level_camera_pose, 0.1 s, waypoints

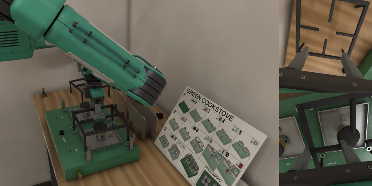R -175 554 986, -2 100 0, 44 1 -90, 67. L -321 557 1465, 0 100 0, 58 0 -82, 76. Base. Camera 717, 1 42 91, 100 -3 0
R456639496498600500544501410067 L420639616500600500558500418076 B500500500

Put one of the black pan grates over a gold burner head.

R456640497499600499544499410057 B501500500
